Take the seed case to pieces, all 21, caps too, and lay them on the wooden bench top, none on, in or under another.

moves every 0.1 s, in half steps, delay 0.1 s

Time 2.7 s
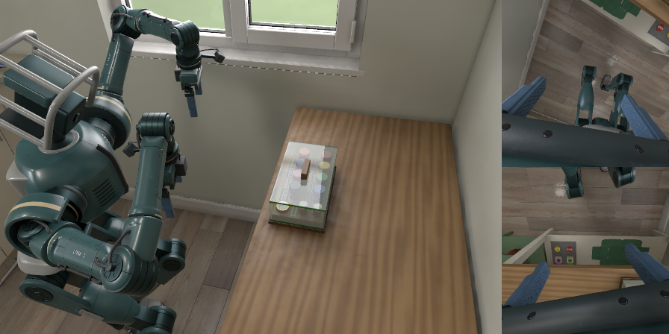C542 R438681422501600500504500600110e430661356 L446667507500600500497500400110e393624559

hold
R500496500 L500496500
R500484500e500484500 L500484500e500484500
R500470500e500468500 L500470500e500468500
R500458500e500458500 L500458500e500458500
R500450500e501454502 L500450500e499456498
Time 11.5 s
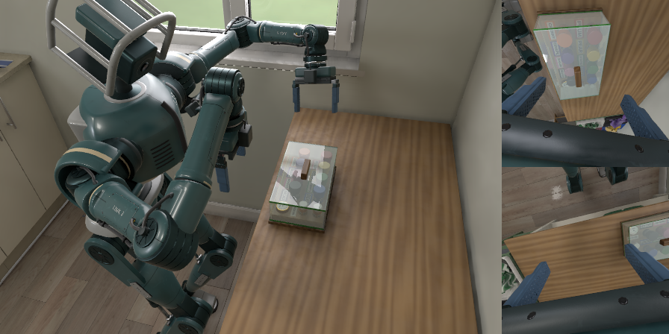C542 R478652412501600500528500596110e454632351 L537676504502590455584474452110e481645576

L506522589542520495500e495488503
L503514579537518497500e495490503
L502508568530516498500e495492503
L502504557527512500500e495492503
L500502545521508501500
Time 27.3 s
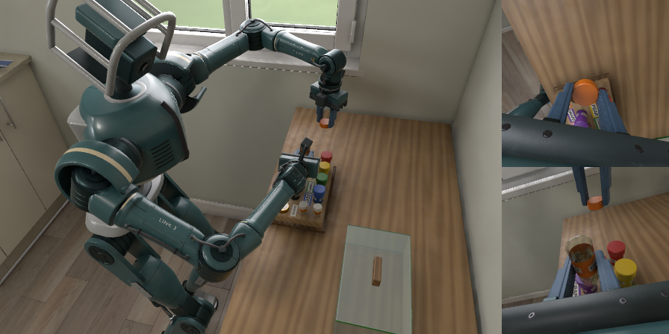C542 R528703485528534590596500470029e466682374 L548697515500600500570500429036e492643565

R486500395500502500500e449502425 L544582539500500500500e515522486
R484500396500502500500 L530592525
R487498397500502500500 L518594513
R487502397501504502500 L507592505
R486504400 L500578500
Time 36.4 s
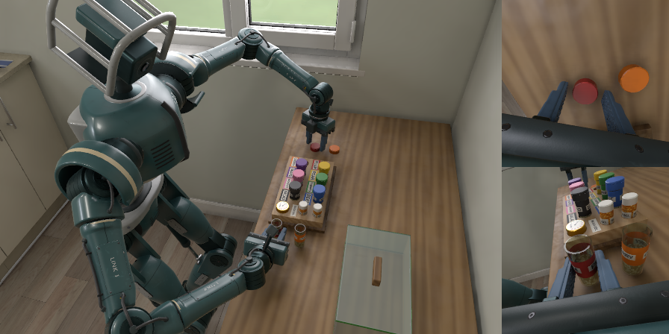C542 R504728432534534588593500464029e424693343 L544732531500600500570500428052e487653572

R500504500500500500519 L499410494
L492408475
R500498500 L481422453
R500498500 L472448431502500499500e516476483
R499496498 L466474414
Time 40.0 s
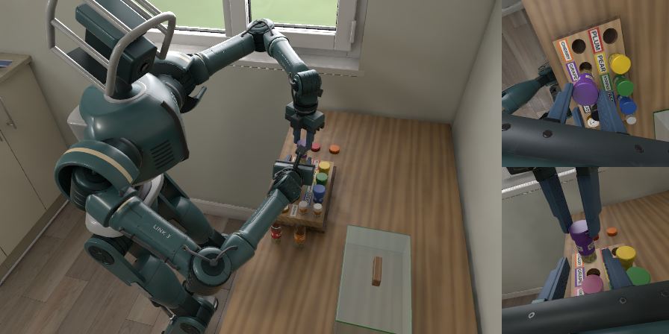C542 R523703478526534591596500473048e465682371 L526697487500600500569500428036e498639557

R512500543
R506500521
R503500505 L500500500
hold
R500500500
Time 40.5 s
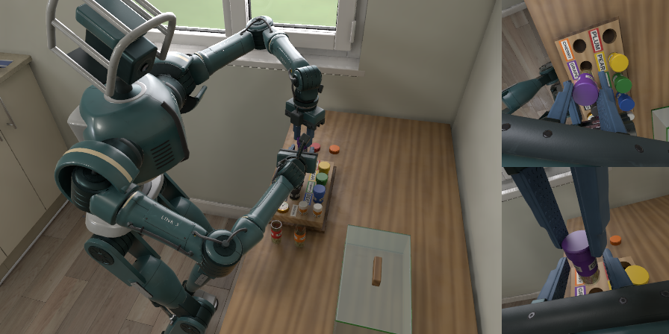C542 R527703490526534590596500473048e469682380 L526693488500600500569500428036e497637557

R500500500500500500460
R500500500500500500460
R500500500500500500460
R500500500500500500462
hold
hold
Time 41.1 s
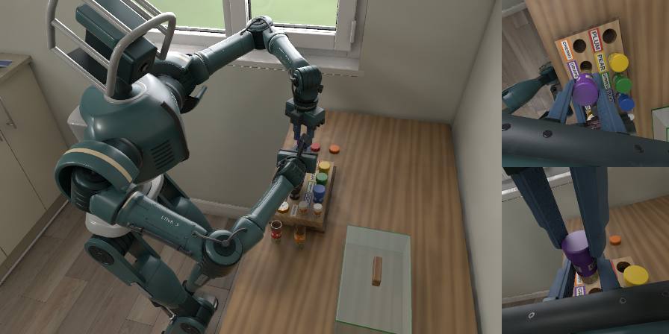C542 R527703490526534590596500472030e469682380 L526693488500600500569500428036e497637557

L500496500
L500480500
L501464502
L502466513
R498500496 L502486526
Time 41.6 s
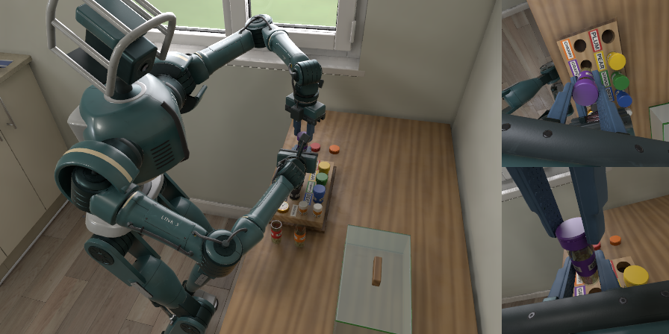C542 R527703490526534590596500472029e469682380 L526689488500600500569500428036e497636557

R497500481 L501516551
R495500458500502500500 L502542571
R491500433500502500500 L501554582
R488500412500502500500 L502556584500498500500
R487500402500502500500 L502558584
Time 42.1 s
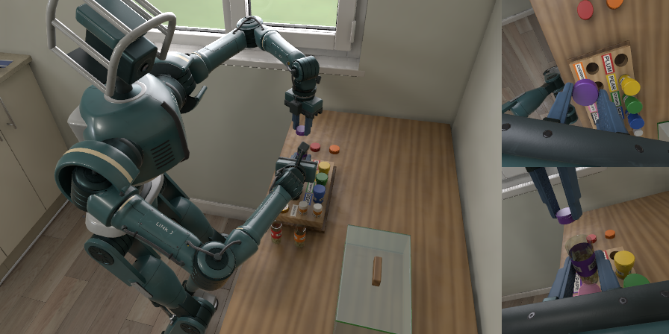C542 R525703478528534590596499471029e465682372 L527696505500600500570500428036e489641568

R488500399500504500500 L501558587
R487500402 L502560586
R487500402500502500500e444500441 L502564580500500500500
R487502397500504500500 L501576569
R486500400 L502584553500498500500e480514510
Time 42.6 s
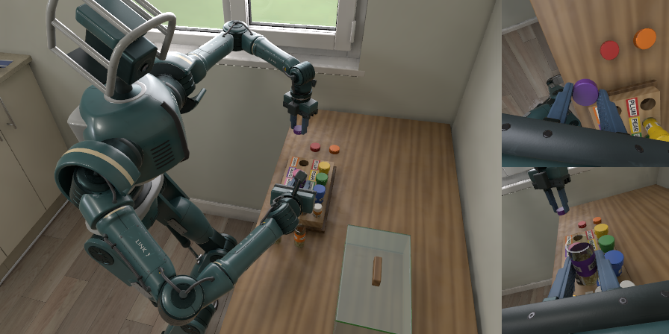C542 R522703453530534589595499468029e451683353 L528712527500600500570500429036e476649580

R488502399501502502500 L501586533e496508502
R489504401501504502500 L501578515500500500500
R489516405500504500500 L500556504
R488534412500504500500 L498534501
R490562436 L500516500
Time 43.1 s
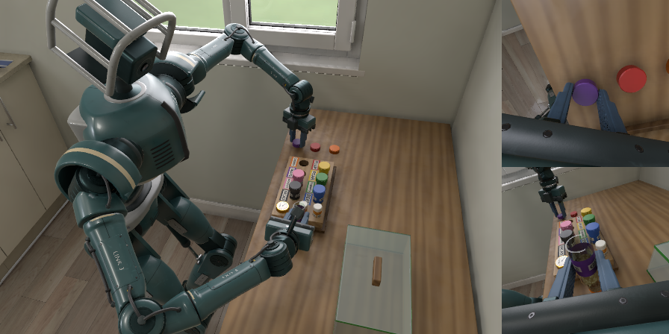C542 R517705423534534588593500464029e434684342 L528734535500600500570500429036e475652581

R494584461 L500504500500500500516
R498588483
R500576496 L500498500
R498556501
R500532500 L500494500
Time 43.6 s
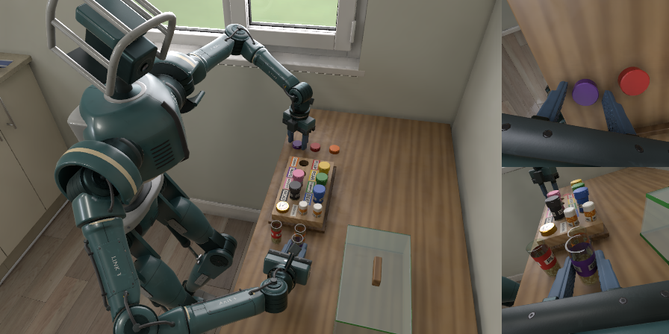C542 R516726416534534588593500464029e428692344 L528735535500600500570500429052e475653581

R500514500 L500478500
R500504500498500501519 L501456497
L506432486
R500500500500500500500 L511418468
R500498500 L518428442
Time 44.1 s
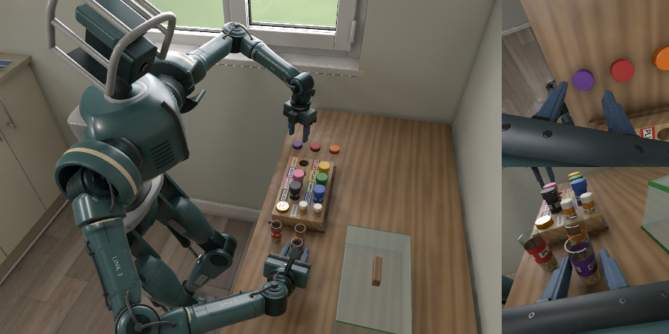C542 R516729416534535587593500464046e428694345 L529723533500600500570500429052e474651582

R500496500 L525450420
R500484496 L530464407e565474447
R497468490 L530472403
R495446485 L530478403
R493430481 L530482403
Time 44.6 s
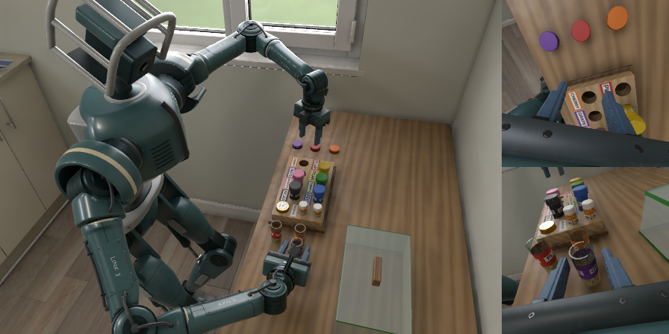C542 R516723414534534588593500464048e427692344 L536710509499600500570500429052e488646570

R493422477e490456471 L532486402499502498500
R493422477 L531490404
R494438483 L524496423
R496460491 L516500447
R498480496 L509502473
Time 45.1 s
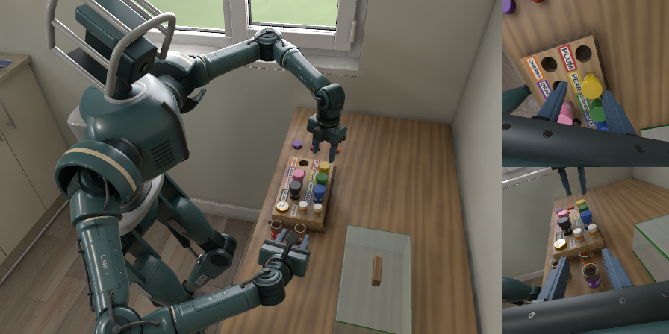C542 R514705409534534587593500464048e424682337 L543708485499600500570500428052e503644549

R499494498
L500500500
hold
L500502500
L501518502
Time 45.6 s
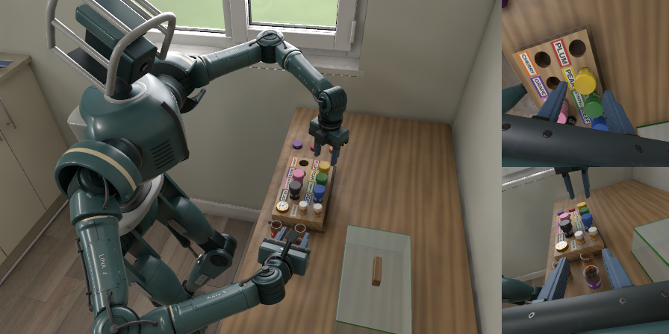C542 R513703409534534587593500464048e424681337 L544708483500600499570500428052e504644546

R502500504 L502534504502502499500
R507500519 L502540504e504508494
R517500539500498500500 L499538503500500500460
R527500563500496500500 L498522501500500500460
R536500581 L500508500500500500460
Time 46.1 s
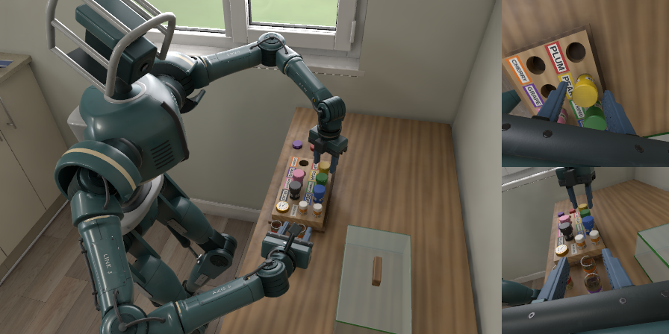C542 R516703415533534588594500465048e427682338 L544717483500600500569500428047e505646545

R536500591500498500500 L502502499500500500460
R539500592500496500500 L500500500500500500490
R540500594500496500500 L500500500500500500490
R537500593500496500500 L500498500500500500490
R536500591e564496557 L500486500
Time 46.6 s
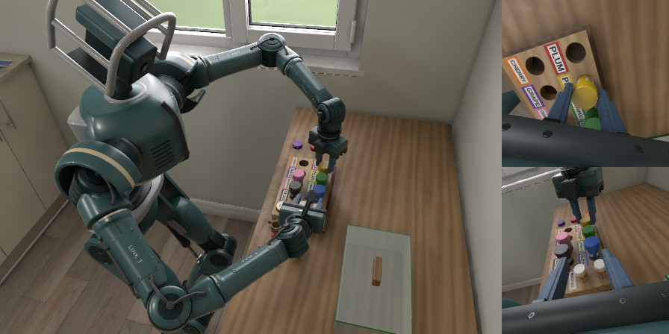C542 R526703437530534589595500468048e445685350 L544717483500600500569500428036e505647545

R540500594500498500500e563496565 L500470500
R539500592499496498500e560498571 L500452500
R536502591499496498500e554496574 L500440500
R533500584500498500500 L500430500
R529500577500498500500 L500430500
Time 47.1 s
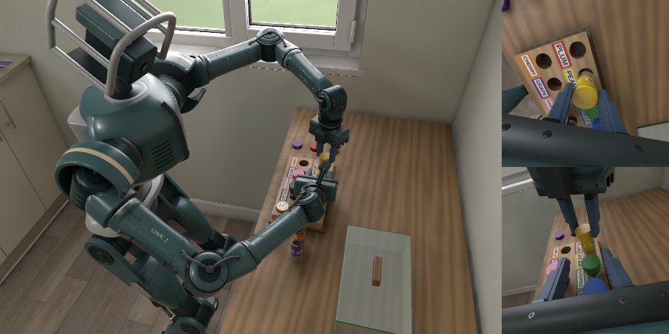C542 R537704466526534590596500472048e462685369 L544705483500600500569500428036e504642546

R527500572 L503444501
R525500573 L502460499
R519500560 L500482500
R512500543
R507500523 L500500500
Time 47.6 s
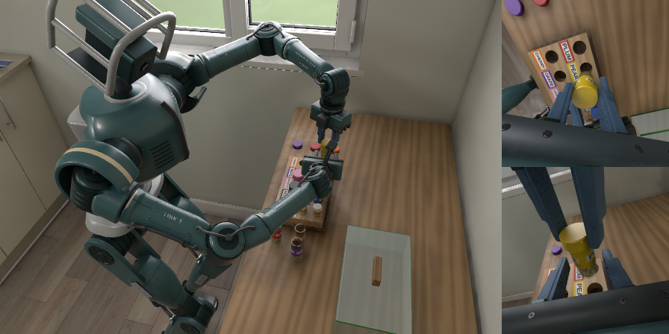C542 R544704484526534590596500473048e471683387 L544694483500600500569500428036e503637546

hold
hold
hold
hold
R499494498
R496490497500500500460
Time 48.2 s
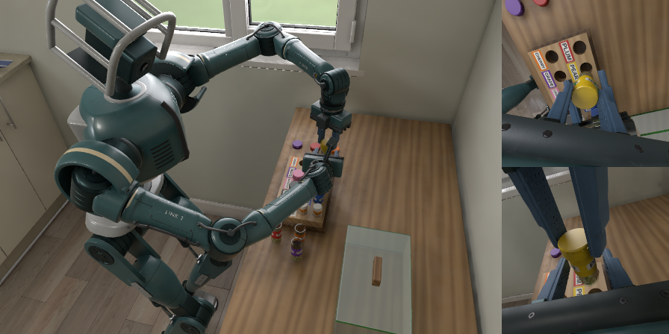C542 R545704486526534590596500473048e472683390 L544694483500600500569500428036e503637546

R496492497500500500460
R499498498500502500460
R502500499500502500464
R500500500
hold
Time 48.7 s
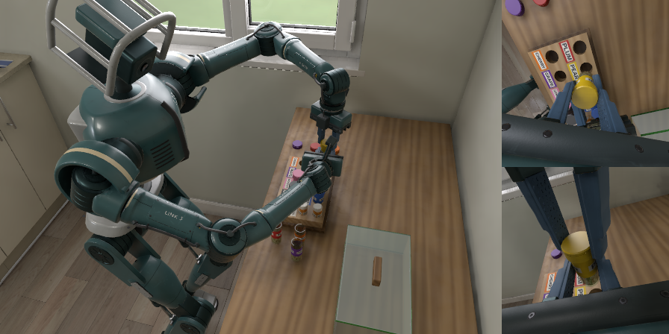C542 R544702486527534590596500472029e472682389 L544694483500600500569500428036e503637546

L500496500
L500480500
L501464502
L504468509
R498500496 L509490522
R489500483 L516526541
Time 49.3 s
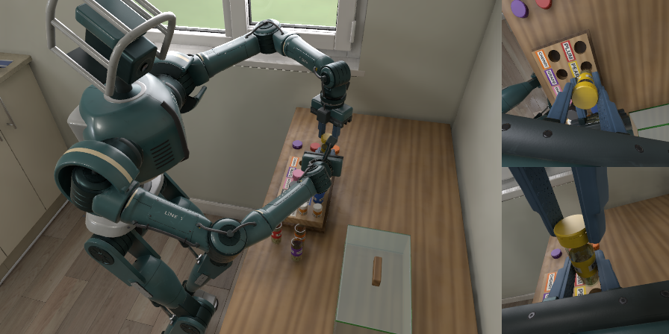C542 R544702485527534590596500472029e471682389 L544688484500600500569500428036e503636547

R476500465 L522556558
R462500441500502500500 L527570567
R450498422 L528574571500498500500
R443500412501502502500 L528576571
R441500413501502502500 L526576565e490526521
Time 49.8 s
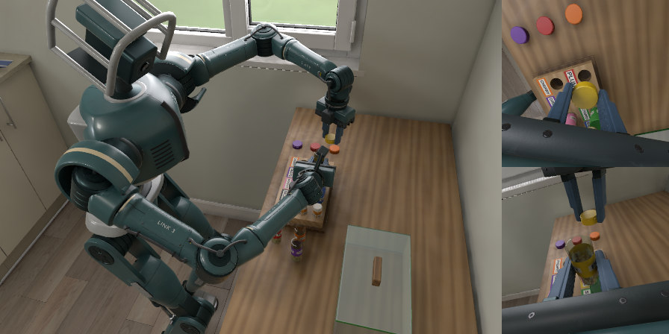C542 R536702473528534590595499470029e465683373 L551703500500600500570500428036e500643555

R441500413500502500500 L521586556499500498500e494528514
R443500412500502500500 L518592545e500532504
R443500412500502500500 L512592528e504534498
R443500412502502499500 L504584512500500500500
R443500412502502499500 L501560502
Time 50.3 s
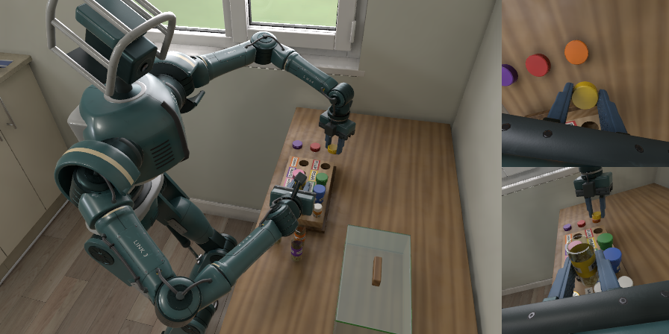C542 R520702449531535589594500467029e447682350 L557727514500600500570500428036e499651557

R443502412500502500500 L501536502
R445512416500502500500e412488454 L500514500
R447530421500502500500 L500504500500500500516
R462558441500502500500 L500502500
R477584462 L499500498
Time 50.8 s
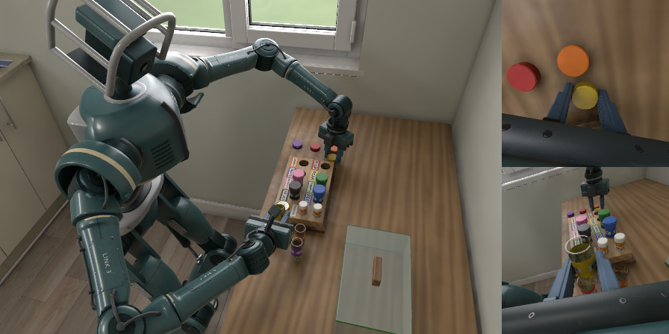C542 R504705425534534588593500464029e423681336 L557736515500600500570500428039e499655556

R488592481 L502500499
R496582496 L502496499
R500558500 L502480499
R500536500 L499458498
R500516500 L491432491
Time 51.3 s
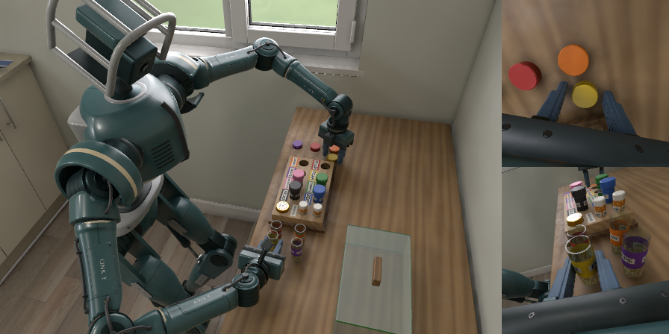C542 R500726420534534588593500464029e417690339 L557734514500600500570500428052e499655556

R500504500500500500519 L482416478
L465426457
R500498500 L448446441
L441462431
R499496498 L437470426500500500500
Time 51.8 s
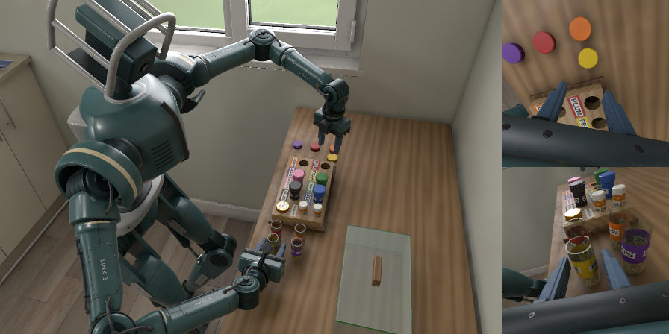C542 R500728420534534588593500464046e417691340 L551717507500600500570500428052e498647559

R499486494 L436476425e512480479
R497470490 L435480423500500500500
R495448485 L435486423
R493432481 L438492428
R494426479 L451496442500502500500
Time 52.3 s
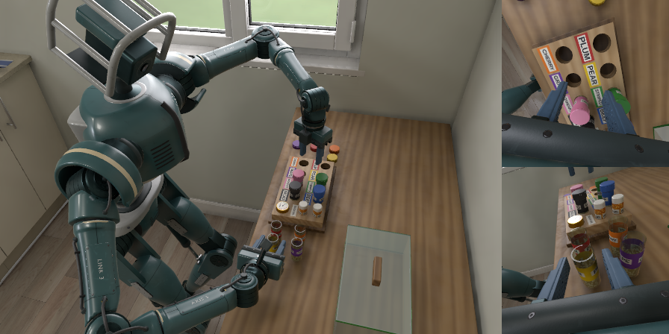C542 R500721418534534588593500464048e416687337 L531709484501600500570500429052e501643552

R492428479 L466500459
R494442483e490464485 L483500479
R496462488
R498482496
hold
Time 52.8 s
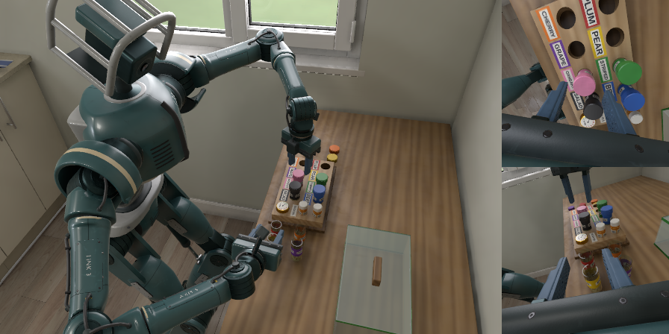C542 R498705413534534588593500464048e412677333 L523709475501600500569500428052e504642546

R500500500
hold
L500504500
R500500500 L498514501
L497526499
L497530499
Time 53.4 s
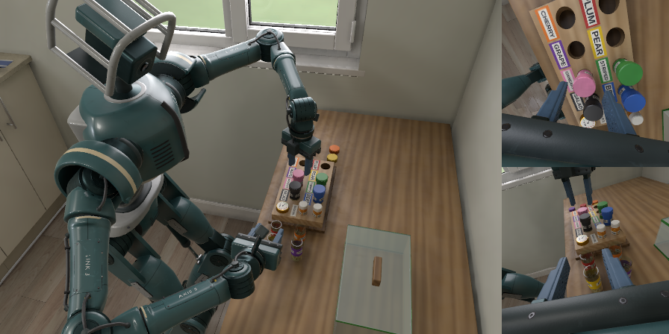C542 R498704413534534588593500464048e412677333 L523709475500600500569500428052e504643547

R502500504 L497528499498500501460
R506498517 L497518499498500501460
R515498535 L500508500500500500460
R524498557500498500500 L500502500500500500461
R532496578500496500500
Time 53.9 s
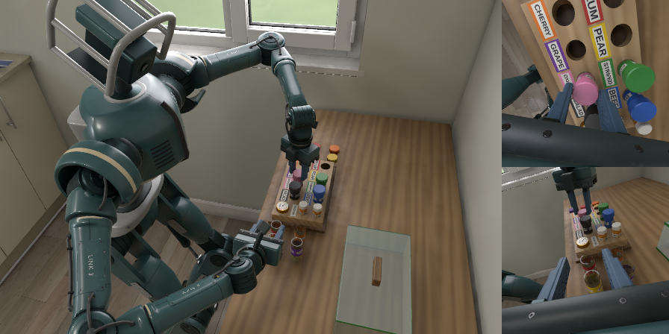C542 R499704417534534588593500464048e415678333 L522716475500600500569500428036e504646546

R536496587500496500500
R537496589498496501500 L500498500
R537496589498496501500 L500488500
R537496589500496500500 L500472500
R535496588500496500500e577500551 L500452500
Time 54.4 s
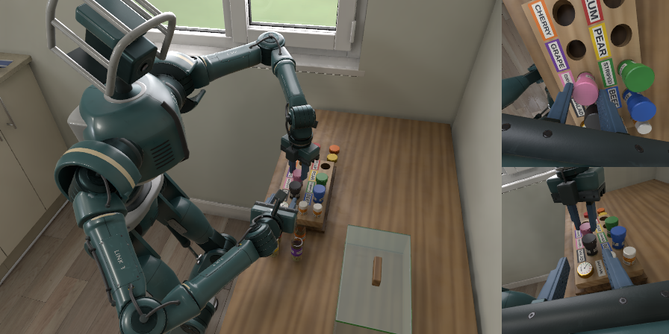C542 R509703440530535589595500468048e436683343 L522715475500600500569500428036e504646546

R535496588500496500500e574494555 L502438499
R531496581500496500500e564494553 L502430499
R528498573 L500428500e494466501
R524498571 L500442500e495470498
R521498570500500500500 L500462500
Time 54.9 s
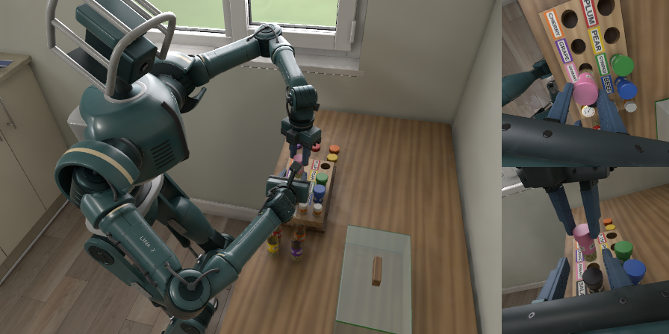C542 R518702462526534590596500472048e455682358 L522700475500600499569500428036e503638547

R518500558 L500482500
R512500543
R506500521
L500500500
hold
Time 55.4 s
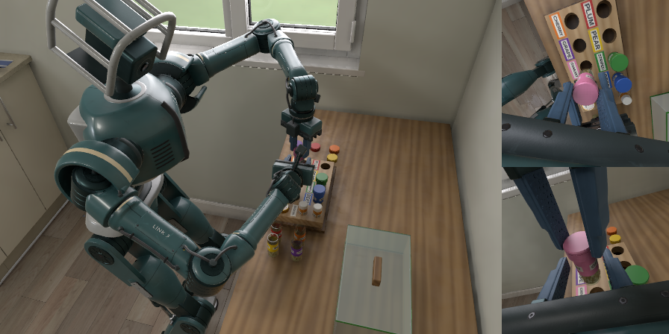C542 R523702477526535590596500472048e464681368 L522693475500600499569500428036e502636547

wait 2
R500500500500500500460
R500500500500500500460
R500500500500500500460
R500500500500500500460
hold
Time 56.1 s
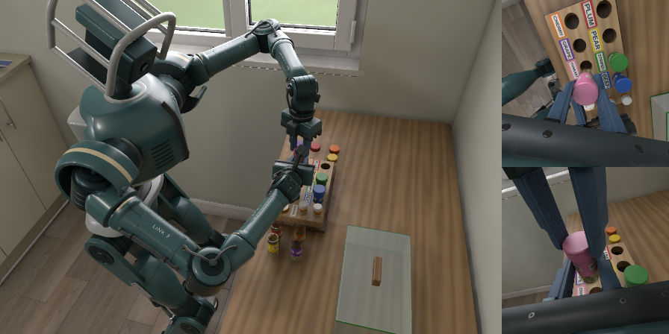C542 R523702477526535590596500472031e464681368 L522693475500600499569500428036e502636547

hold
L500496500
L502480499
L503464501
L505466511
R499500498 L511486526
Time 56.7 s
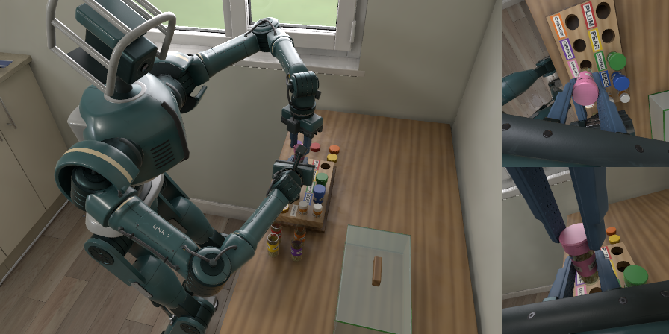C542 R523702477526535590596500472029e464681368 L523689475500600499569500428036e502634547

R498498483 L520516548
R496498460500502500500 L527542567
R493500432 L529556577
R488500412500502500500 L530558579502498499500e474526546
R488502403500504500500 L533558580e472520543
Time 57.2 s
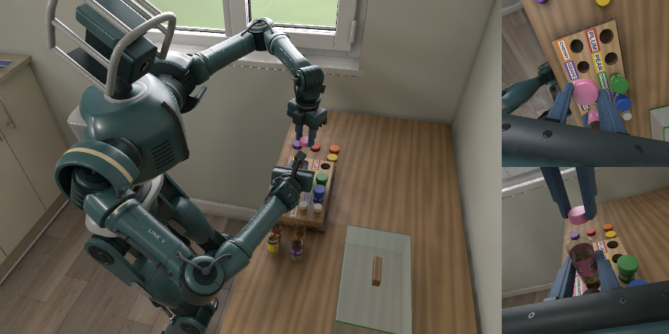C542 R522702471527535590596500471029e459682362 L528693487500600499569499428036e497639558

R489502401 L533558580
R488500399502502499500 L533560580
R487500402502502499500 L531564576501500502500
R487502402500504500500 L525574564
R489500401 L520586550
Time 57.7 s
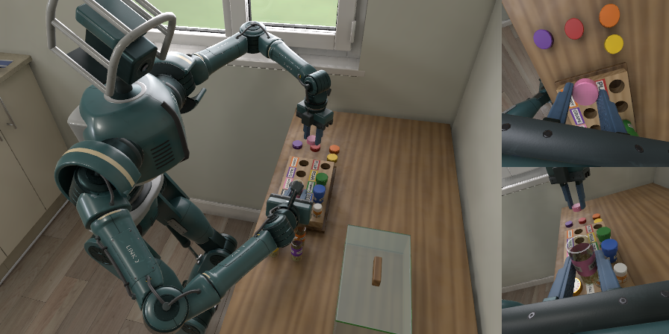C542 R518702444530534589595500468029e442684347 L537710509500600500570500429036e490646568

R490500402500502500500 L512586530
R489506401500504500500 L504580513
R489520405500504500500 L502556504
R489538414500504500500e459498485 L499534503
R492564439 L498516501
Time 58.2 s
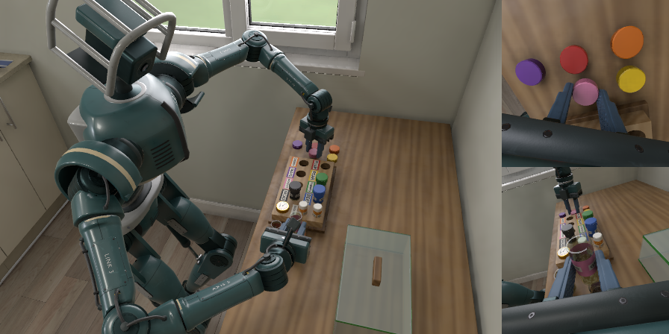C542 R514704414533534588594500465029e426683338 L541733519500600501570501429036e490653568

R496584464 L499504498499498498516
R497586486
R498576496 L500500500
R500554500 L500498500
R500532500 L500494500
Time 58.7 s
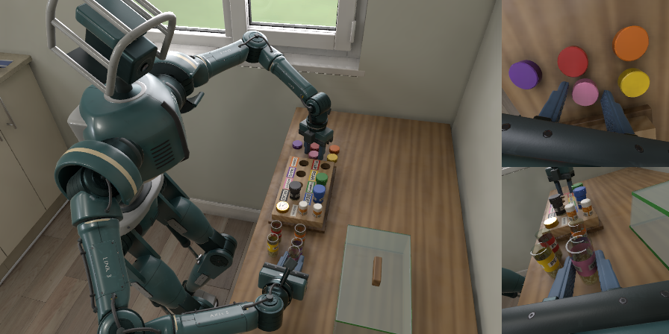C542 R513724404534534588593500464029e423689341 L541735519500600500571500429052e490654568

R500514500 L500478500
R501504502500500500519 L500454500
R501502502e503502501 L501426497e493472508
R501498502e501496497 L502408490e496466504
R500496500 L500408469
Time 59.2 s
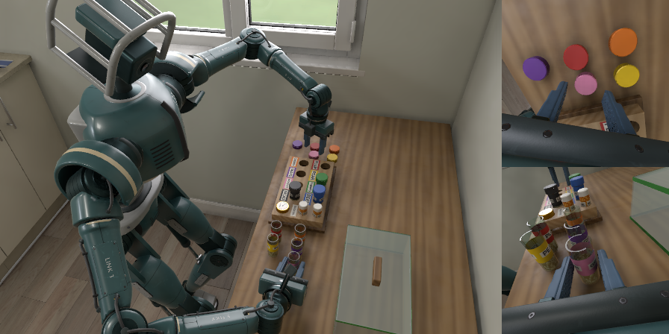C542 R513728404534534588593500464040e423691342 L541725519501600500571500429052e489650570

R499496498 L501420444
R497486495 L499452418501502502500
R497470490 L500480402
R495448485 L499494394
R493430481 L499500395e544488427
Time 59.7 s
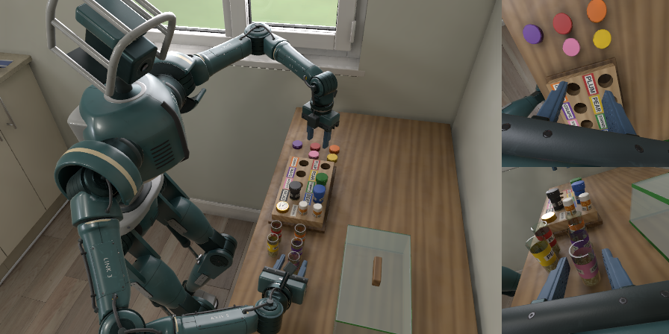C542 R513724403534534588593500464048e422689340 L541708501500600500570500429052e496644561

R493420477 L499502394
R493426477 L499502398499502498500
R494442483 L498502419
R496460488 L498502443
R498480496 L501500470
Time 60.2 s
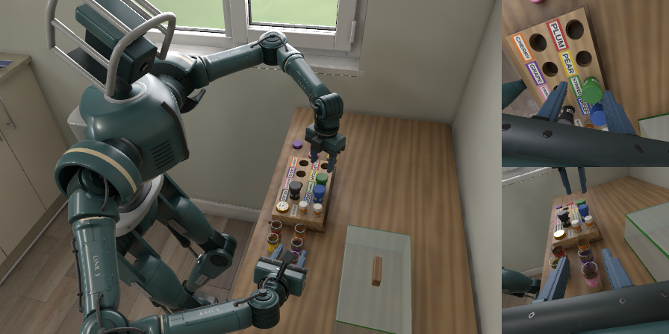C542 R511707398534534587593500464048e419680335 L540708475500600500569500428052e506643540

L500500491500500500500
R500500500
hold
L501502502
L501518502
R502500504 L502534504
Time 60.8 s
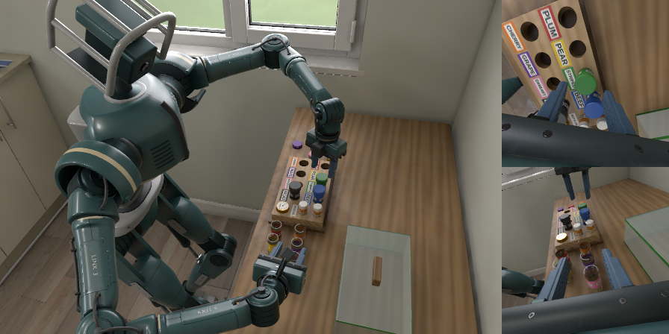C542 R510703397534534588593500464048e418679334 L540708470500600500569500428052e507643537

R509500518 L502542504
R516500537500498500500 L501538502499500498460
R526500561500496500500 L501524502499500498460
R533500580500496500500 L501508502500500500460
R536500587 L500502500500500500462
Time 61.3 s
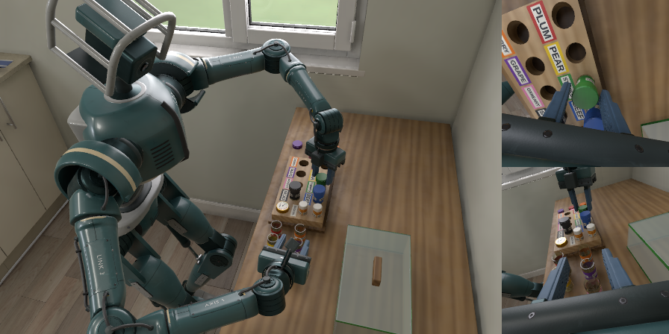C542 R514703405533534588594500465048e424681337 L540717471501600500569500428038e508648537

R538500590500498500500
R538500590500496500500e568506538
R537500593500496500500 L500498500
R539500592500496500500 L500488500
R538500590 L500470500
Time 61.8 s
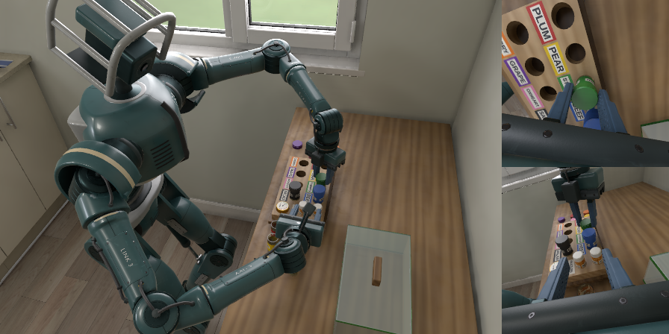C542 R524703430529534589595500469048e442684347 L540717471501600500569500428036e508648537

R536500591500498500500 L500452500
R536500590500496500500 L500438500
R534500581 L502430499e496462500
R529500577500498500500 L502428499
R525500573 L500444500
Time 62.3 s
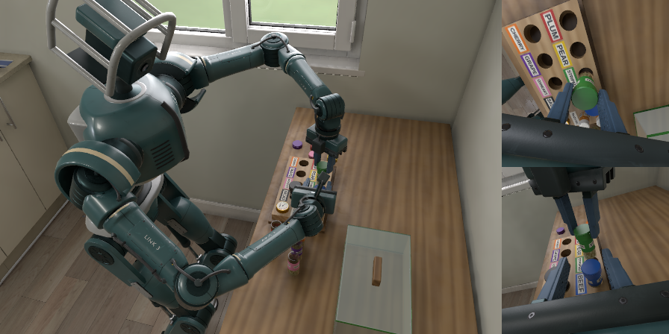C542 R535703455526534590596500472048e458685364 L540703471501600500569499428036e507641538

R521500570 L500464500
R519500560 L502480499
R512500543
R506500521
hold
